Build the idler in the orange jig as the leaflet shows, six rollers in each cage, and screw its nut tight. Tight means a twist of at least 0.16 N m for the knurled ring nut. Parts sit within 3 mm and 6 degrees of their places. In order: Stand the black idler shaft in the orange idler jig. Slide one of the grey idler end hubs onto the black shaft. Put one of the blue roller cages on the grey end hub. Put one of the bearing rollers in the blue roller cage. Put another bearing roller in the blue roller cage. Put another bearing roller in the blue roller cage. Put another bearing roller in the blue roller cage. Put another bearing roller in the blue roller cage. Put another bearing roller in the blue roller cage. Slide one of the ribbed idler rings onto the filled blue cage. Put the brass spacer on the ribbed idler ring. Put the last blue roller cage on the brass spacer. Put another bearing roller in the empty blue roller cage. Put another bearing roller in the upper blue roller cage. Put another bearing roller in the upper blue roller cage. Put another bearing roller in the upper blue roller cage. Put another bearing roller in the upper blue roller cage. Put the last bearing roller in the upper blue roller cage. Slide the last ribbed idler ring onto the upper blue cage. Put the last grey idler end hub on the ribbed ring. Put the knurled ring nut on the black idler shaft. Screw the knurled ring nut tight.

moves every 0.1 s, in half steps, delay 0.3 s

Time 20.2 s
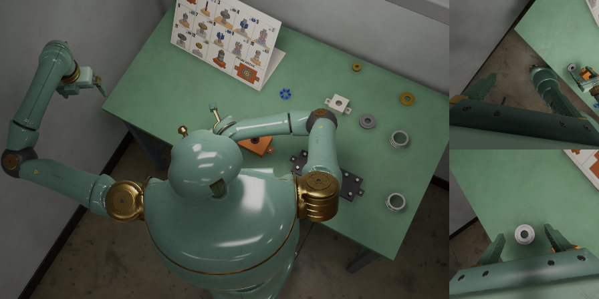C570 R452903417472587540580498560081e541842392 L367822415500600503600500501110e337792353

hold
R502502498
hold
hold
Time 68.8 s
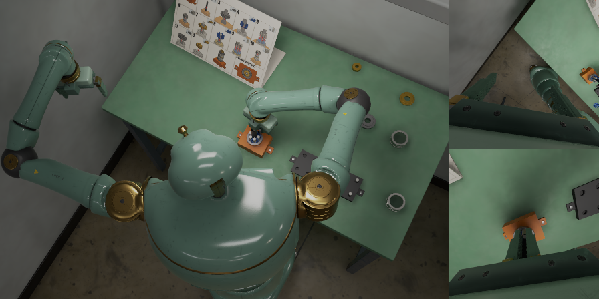C570 R496898412499600496576498435010e561817396 L367822415500600503600500501110e337792353

hold
hold
R500500498500500500515
R500500498500500500506
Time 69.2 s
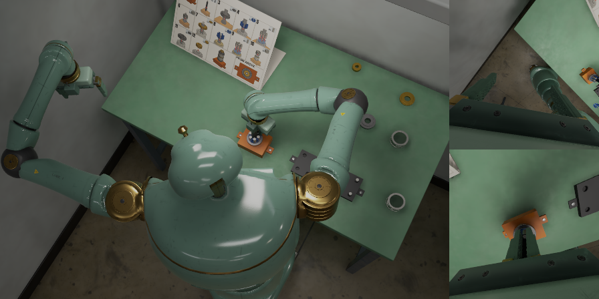C570 R494900411499600496575498434010e560818397 L367822415500600503600500501110e337792353

hold
hold
R500494500
R502484500
R514480505
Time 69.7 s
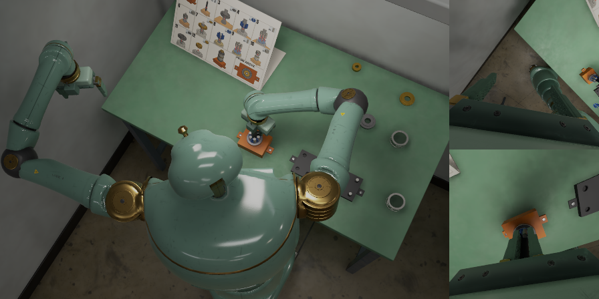C570 R494900411499600496576498434016e560818397 L367822415500600503600500501110e337792353

R531484514
R550492509500498500500
R567500492500494500500
R582508469500490500504
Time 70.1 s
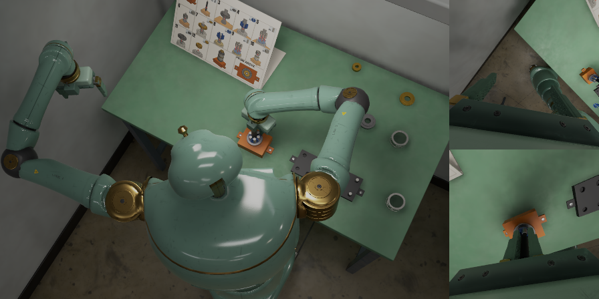C570 R495897411499600496576498435016e561816397 L366822415500600503600500501110e337792353

R595514453500486500500
R601520444500484500500
R600524439500484500500
R598524439500486500500
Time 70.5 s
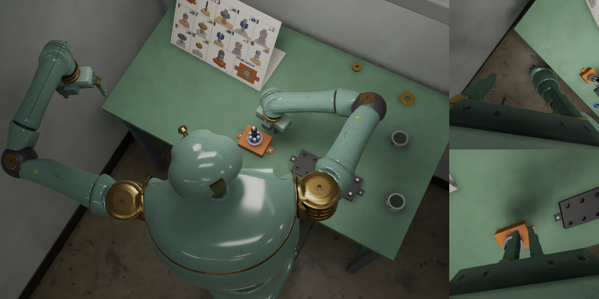C570 R509897410499600496578498438020e574815390 L366822415500600503600500501110e337792353

R600522439498486500500
R593518445498486498500
R581516452500488498500
R562518463500492500500
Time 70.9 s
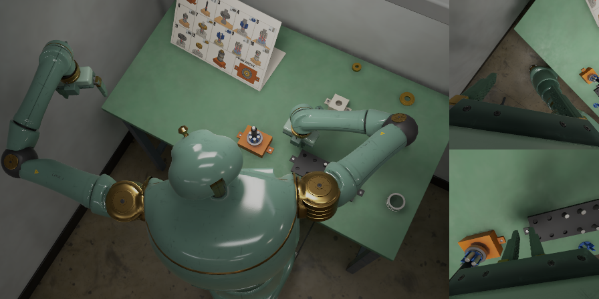C570 R531902397499600496585499447020e592816372 L367822415500600503600500501110e337792353

R544526474500494500500
R525528487
R508524494
R500516500
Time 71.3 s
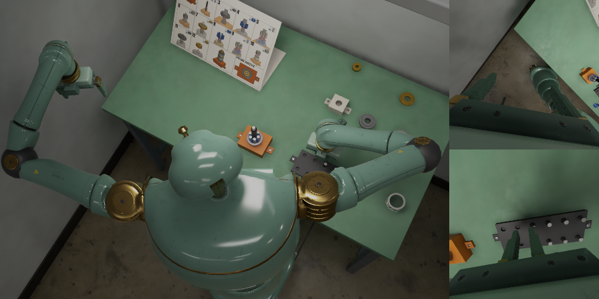C570 R549906387500600496589498455020e602813355 L367822415500600503600500501110e337792353

hold
hold
hold
hold
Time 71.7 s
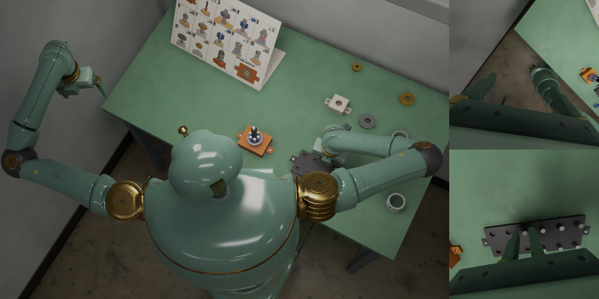C570 R552911385500600496590498456020e603814354 L367822415500600503600500501110e337792353

hold
R500506498
R500512496
R500514498
R498512498
hold
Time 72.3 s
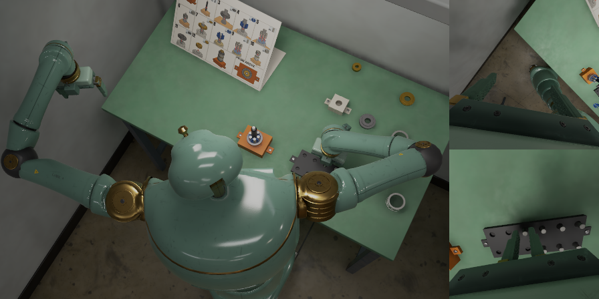C570 R552912385500600496590498456020e603815354 L367822415500600503600500501110e337792353

R500502500500500500480
hold
hold
hold
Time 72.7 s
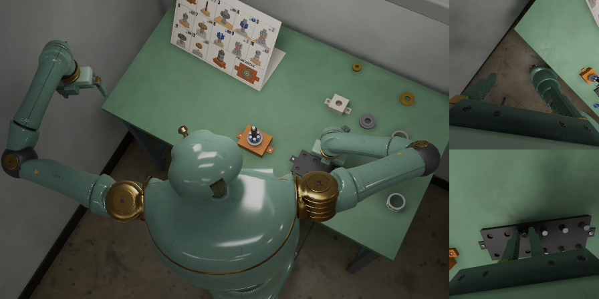C570 R551914385500600496590498456020e602816355 L367822415500600503600500501110e337792353

R500498500
R500486500
R498474500
R492460506e504480500
R483452513
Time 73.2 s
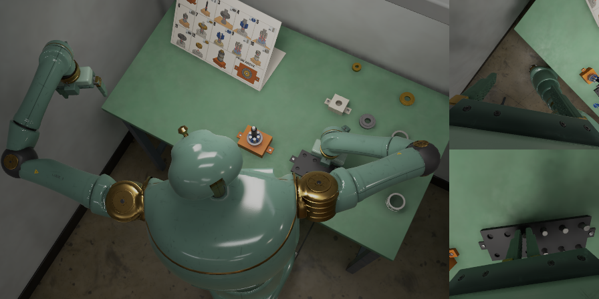C570 R552914385500600496590498456010e602816355 L367822415500600503600500501110e337792353

R460462526498494500500
R438476541498490500500
R419482554500490498500
R406480561500488500500
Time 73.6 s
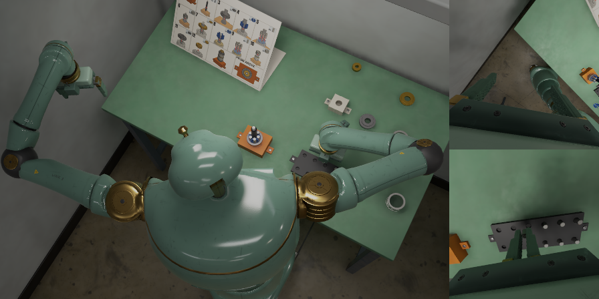C570 R549905387500600496590498457010e603812355 L367822415500600503600500501110e337792353

R400480563500488500500
R396482564502488500500
R398482566502488502500
R404482567500488502500
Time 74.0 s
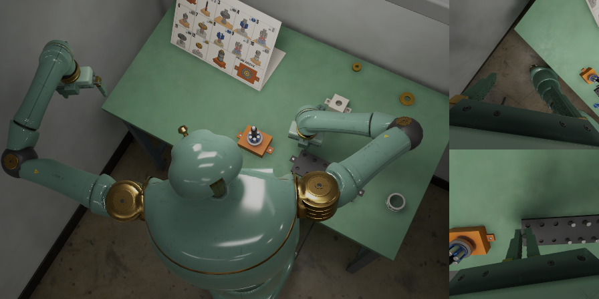C570 R530901399501600495594497465010e593815372 L367822415500600503600500501110e337792353

R411484559500488500500
R415488551502488500500e419496548
R424494532502490502500e430498536
R435498510502492502500
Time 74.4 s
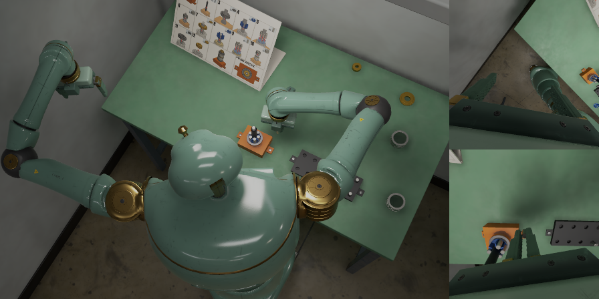C570 R508897414501600495596497474010e574816390 L367822415500600503600500501110e337792353

R454500491
R471502480500498500500
R485506475500498500500
R495506476
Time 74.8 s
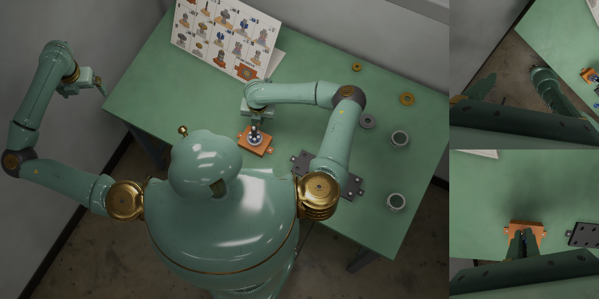C570 R493896419501600496598498481010e558816398 L366822415500600503600500501110e337792353

R499506482
R501506488
hold
hold
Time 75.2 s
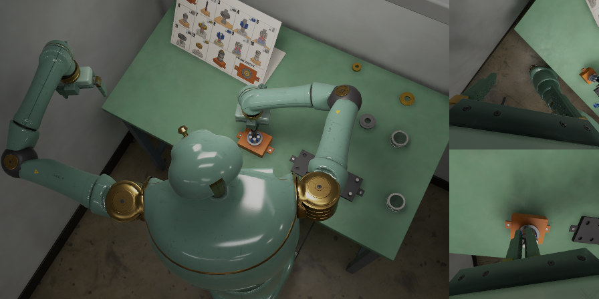C570 R490898414502600496598498481010e556817399 L366822415500600503600500501110e337792353

hold
R502500500500500500514
R502500500500500500506
R500500498
hold
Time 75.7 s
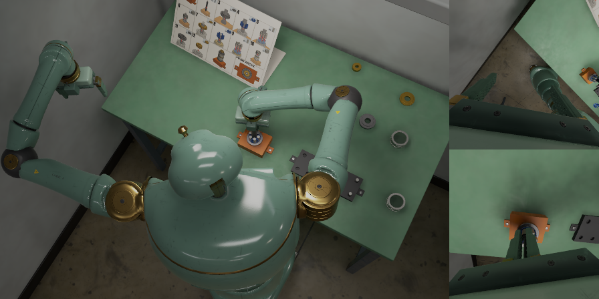C570 R490898413501600496598498481010e556817399 L367822415500600503600500501110e337792353

R500494500
R500484504
R501480514
R504486528
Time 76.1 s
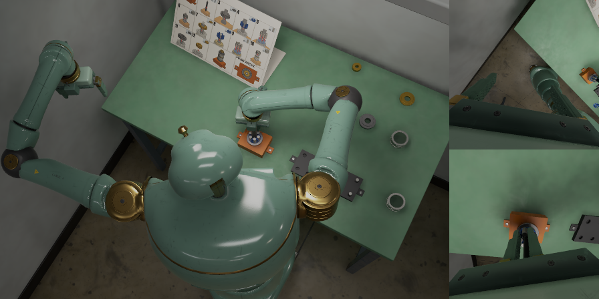C570 R490898413501600496598498481016e556817399 L367822415500600503600500501110e337792353

R517490527500506500500
R535492510500514500500
R561492487500524500500
R588492467500532500500
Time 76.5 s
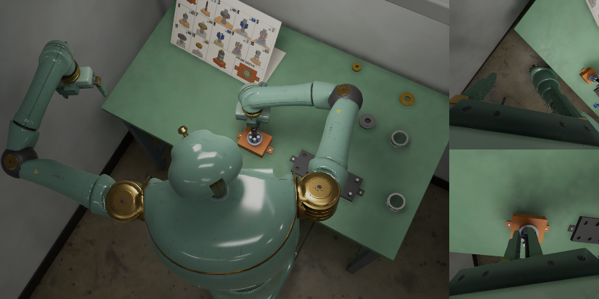C570 R490895417501600496598498481016e556815399 L366822415500600503600500501110e337792353

R603496454500538500500
R609504448500540500500
R607512444500538500500
R606518440498536500500
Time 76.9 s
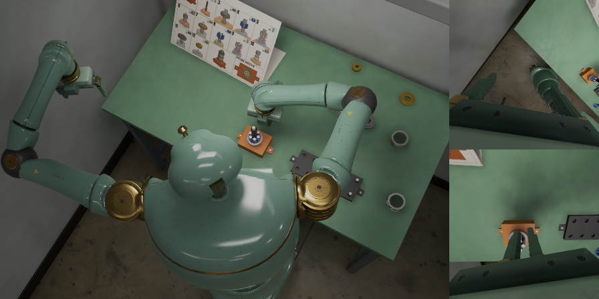C570 R503894415501600496594498465016e568813394 L366822415500600503600500501110e337792353

R602524438498534498540
R600528433498534498540
R600528431500534500540
R600528431500532500528
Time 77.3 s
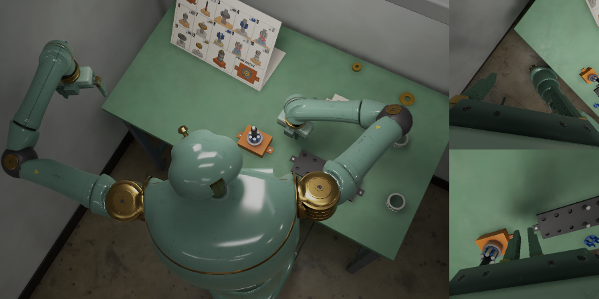C570 R527896403499600496580499439016e589812378 L367822415500600503600500501110e337792353

R600526431500530500500
R598522429498528500500
R598520429498528498500
R598516429500528498500
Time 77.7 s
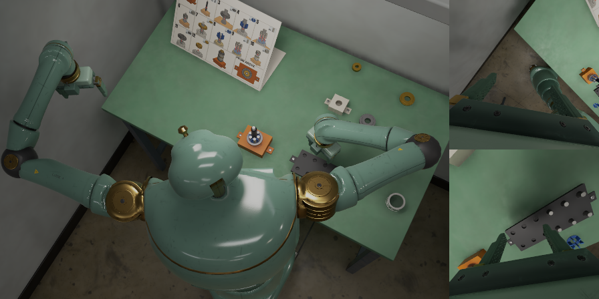C570 R549902388498600496561499421082e603811355 L367822415500600503600500501110e337792353

R602510428500528500500
R602506428500526500500
R602498430500524498500e493464405
R600488433500524498500e485468407
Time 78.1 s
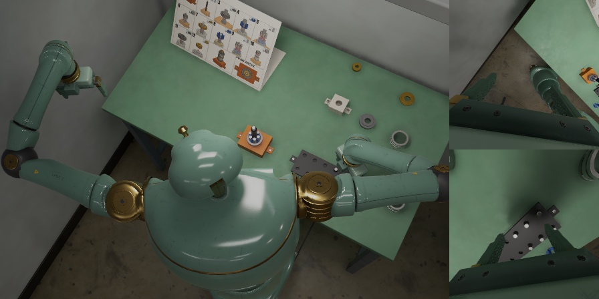C570 R570906373497600496543498410082e609805331 L367822415500600503600500501110e337792353

R591480441500522500500
R577478450498520500500
R560492465500516500500
R539520478500508500500
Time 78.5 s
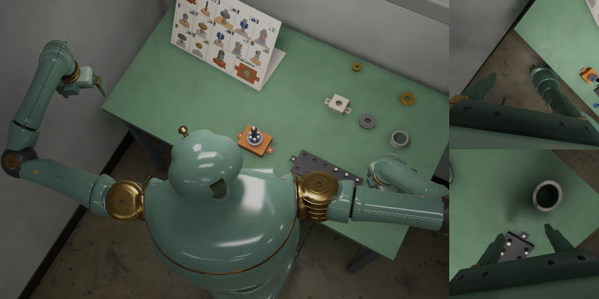C570 R593906357497600497525498403082e607797310 L367822415500600503600500501110e337792353

R523532487
R510528495
R502518498
hold
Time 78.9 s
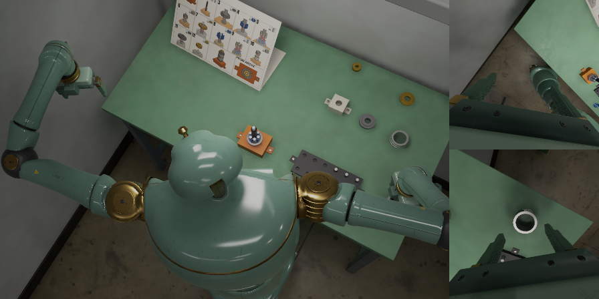C570 R606905349496600498514498401082e605793303 L366822415500600503600500501110e337792353

hold
R500500500
hold
hold
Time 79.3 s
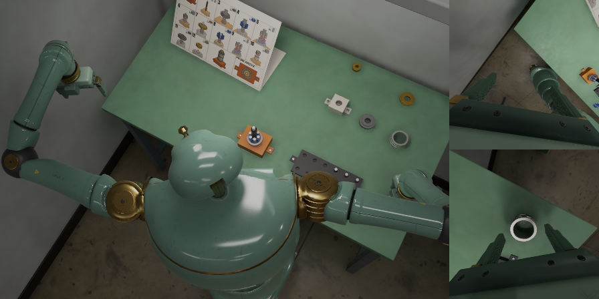C570 R607910348496600497514498401082e606795306 L367822415500600503600500501110e337792353

hold
R500512500
R500524502
R500526502
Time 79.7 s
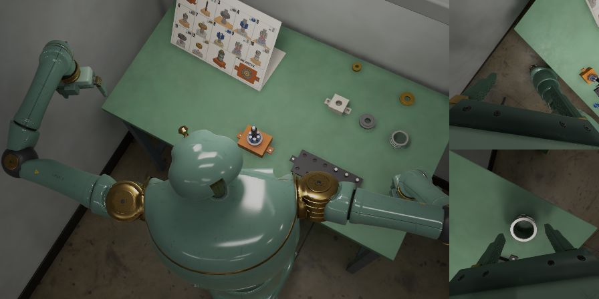C570 R607910348496600497514498401082e606795306 L367822415500600503600500501110e337792353

R500522502
R500514500
R500506500500500500460
R500500500500500500460
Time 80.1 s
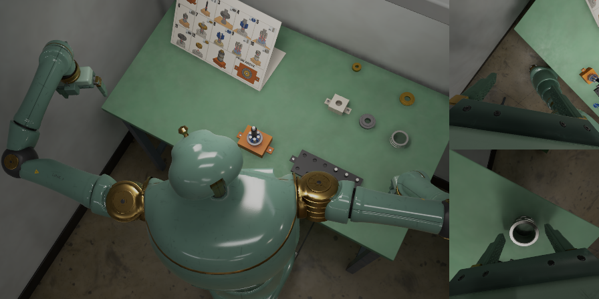C570 R607915348496600497514498401082e607797310 L367822415500600503600500501110e337792353

R500500500500500500460
R500500500500500500490
R500498500500500500490
R500486500500500500490
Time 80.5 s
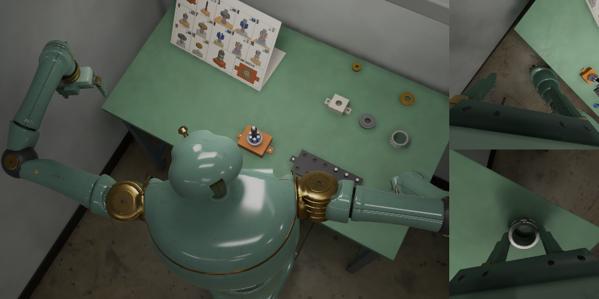C570 R607916349496600497514498401057e608798312 L367822415500600503600500501110e337792353

R500472502
R490458507
R475450521
R454460541
R432476562
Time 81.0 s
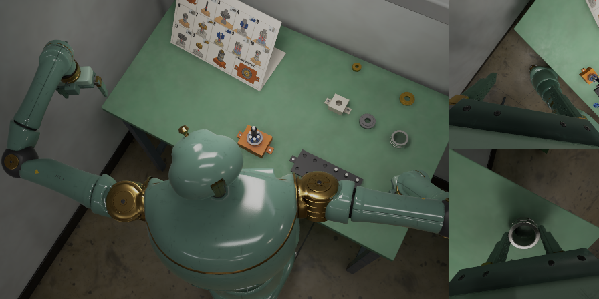C570 R607913349496600497514498401057e607796310 L367822415500600503600500501110e337792353

R419484580
R415486583
R411486579
R408484573
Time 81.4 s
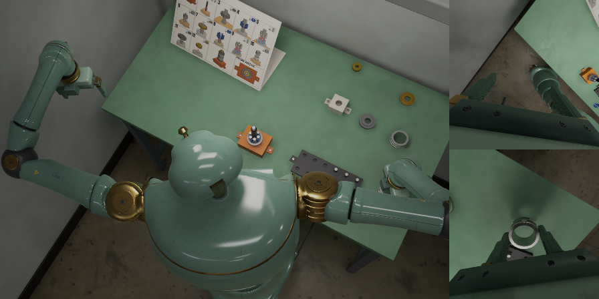C570 R598905357496600497514498401057e607795311 L367822415500600503600500501110e337792353

R404484569
R402484567e491532594
R398478562e482526599
R395474558
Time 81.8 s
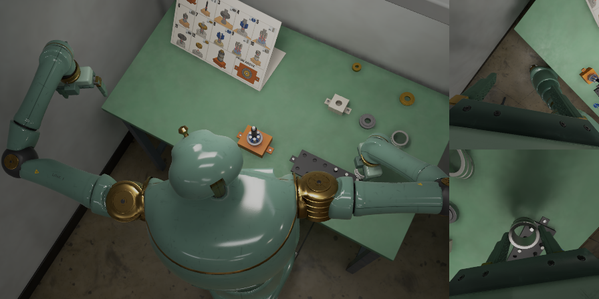C570 R578902375496600497514497401057e609803327 L367822415500600503600500501110e337792353

R395472550
R395468544
R394462536
R394456530
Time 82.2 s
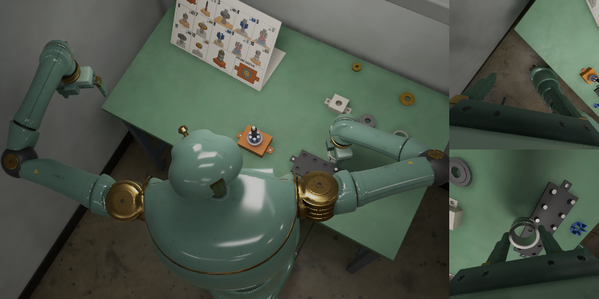C570 R556898389496600497514497401057e605809348 L367822415500600503600500501110e337792353

R394452528
R392452526
R394450524e421476586
R397446522
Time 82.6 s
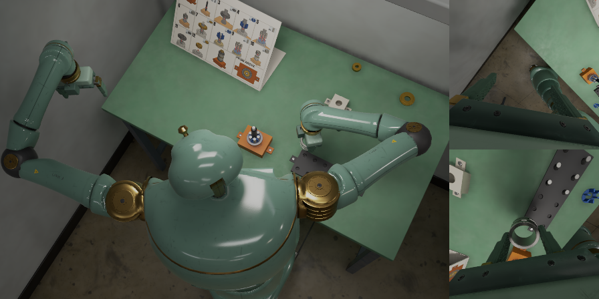C570 R533890397496600497514498401057e595812369 L367822415500600503600500501110e337792353

R405444519
R411446515
R425460514
R437478513
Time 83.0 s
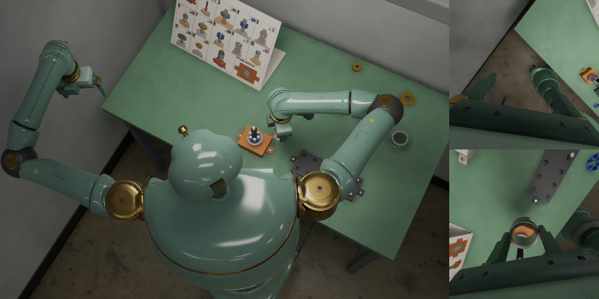C570 R510879403497600497514498401057e578807388 L367822415500600503600500501110e337792353

R461510510
R482540507
R494558504
R500564500
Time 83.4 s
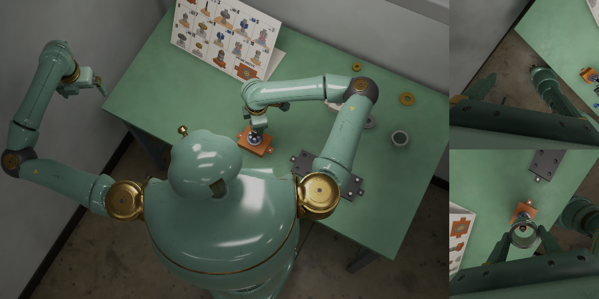C570 R492871406497600497514497401057e563802398 L366822415500600503600500501110e337792353

R500562498
R502556498
R502542498
R502526500
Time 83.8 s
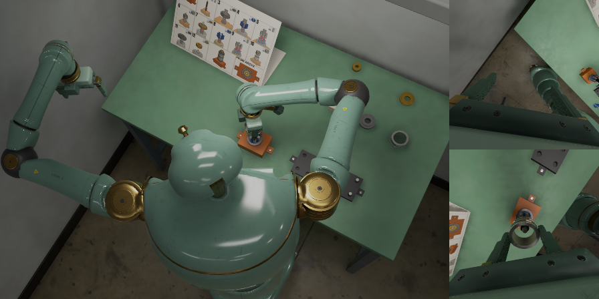C570 R490882408496600497514497401057e559810399 L367822415500600503600500501110e337792353

R502512500
hold
R500498498
R500498498
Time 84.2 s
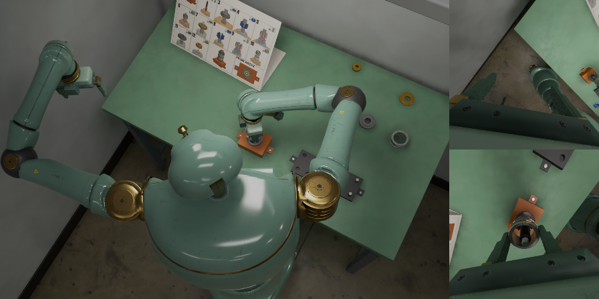C570 R490892408496600497514498401057e558816398 L367822415500600503600500501110e337792353

hold
hold
R500500498
R500502496
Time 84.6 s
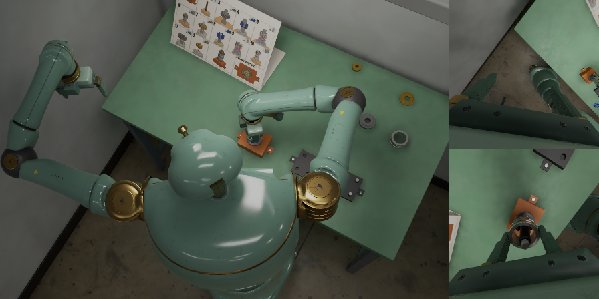C570 R490893408496600497514498401057e558817398 L367822415500600503600500501110e337792353

R500506496
R500508498
R500510500
R500510500
R500510498
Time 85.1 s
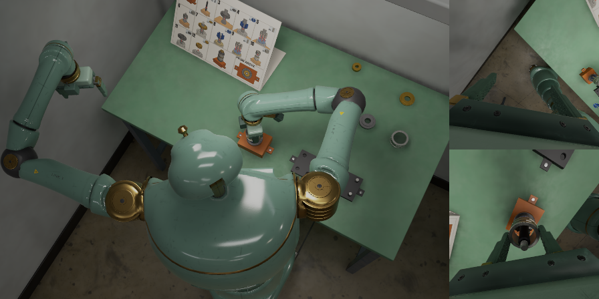C570 R490894407496600497514498401057e558818397 L367822415500600503600500501110e337792353

R500510498
R500508498
R500508498
R500508498
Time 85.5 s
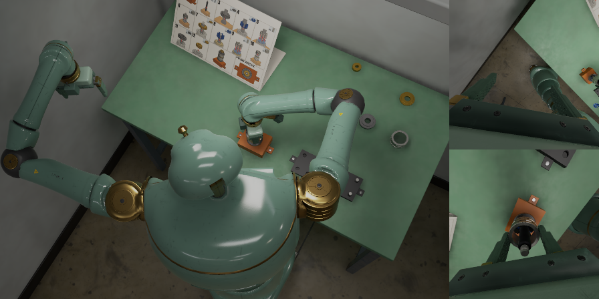C570 R490897407496600497514498401057e558819397 L367822415500600503600500501110e337792353

R500508498
R500508500
R500508500
R500508498
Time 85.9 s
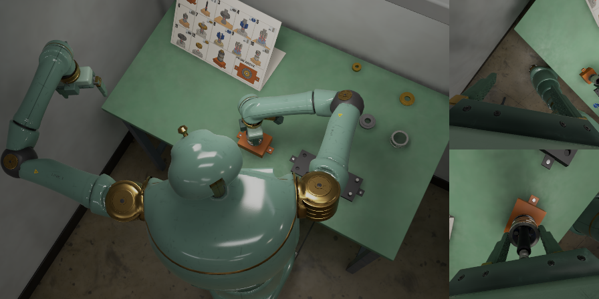C570 R490899407496600497514498401057e558821397 L367822415500600503600500501110e337792353

R500506498
hold
hold
hold
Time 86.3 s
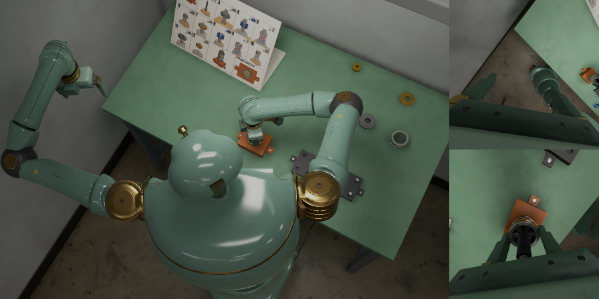C570 R490901407496600497514498401057e557822396 L367822415500600503600500501110e337792353

hold
hold
R500498498
hold
hold
R500500498500500500525
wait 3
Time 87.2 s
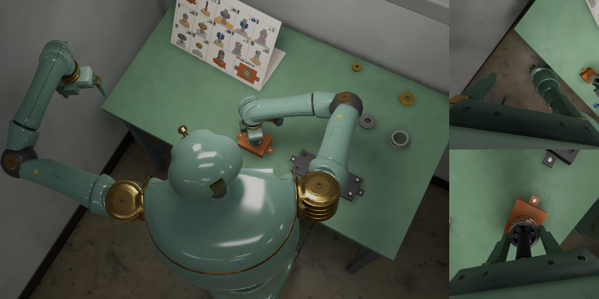C570 R490902407496600497514498401059e557823396 L367822415500600503600500501110e337792353

R500492500
R502480500
R502458500
R500432500
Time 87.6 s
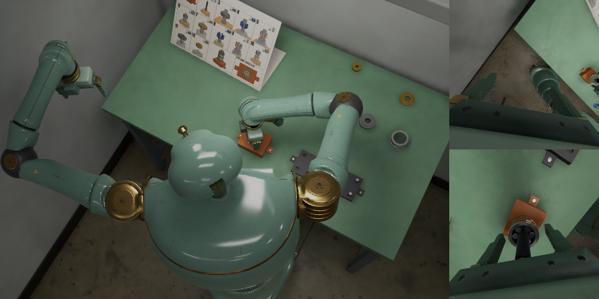C570 R490902407496600497514498401082e557823396 L367822415500600503600500501110e337792353

R500416500
R504414500
R514428503500500498500
R532452506500496496500
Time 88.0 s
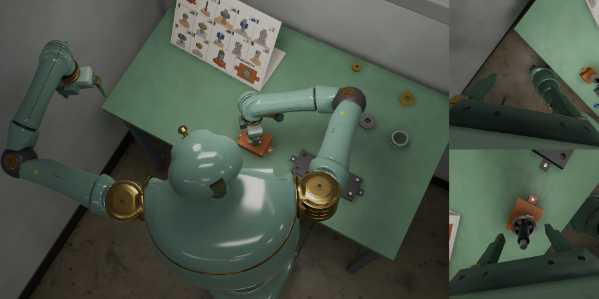C570 R490891407496600498514498401082e558817397 L367822415500600503600500501110e337792353

R557482513500490492500
R583506521501486490500
R603520528503484488500
R611524528503484488500
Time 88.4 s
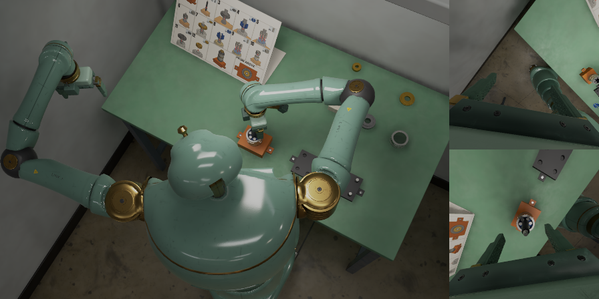C570 R495877408498600498516499401082e562806398 L366822415500600503600500501110e337792353

R614524530503482486500
R616522533505482486500
R614522530505482486500
R613522526507482486500
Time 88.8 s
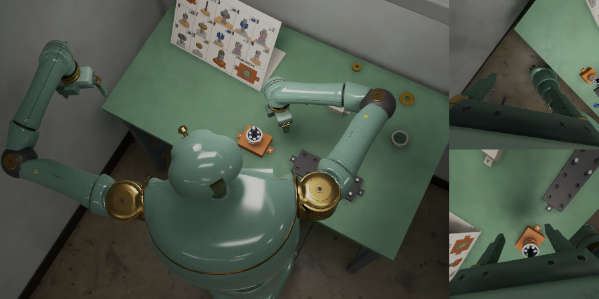C570 R517882414506600500528498404082e575807390 L367822415500600503600500501110e337792353

R615522526507482486496
R617522529507482488500
R614520532507482488500
R614522534509482488500
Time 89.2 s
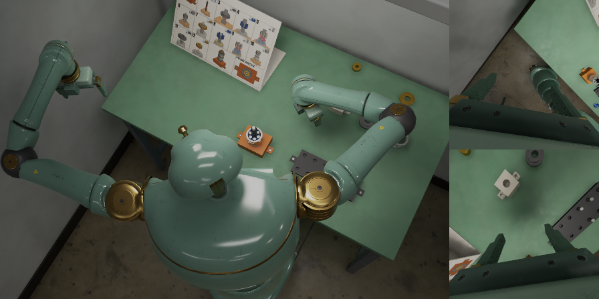C570 R543887421516599505541498409082e588809379 L367822415500600503600500501110e337792353

R614524534509482488500
R614522530509482488500
R616520531511482489500
R614522530511482489500
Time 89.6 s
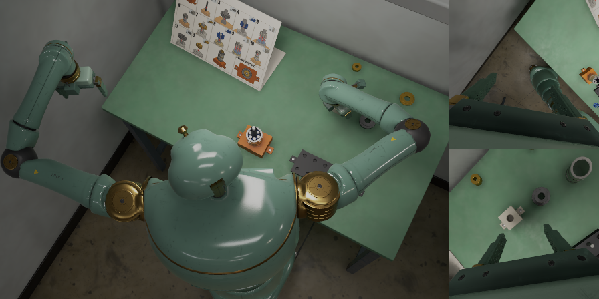C570 R568892428523597512553498415078e596810369 L367822415500600503600500501110e337792353

R612522532511482491500
R610520536511482491500
R612518538511482491500
R610520538513482491500
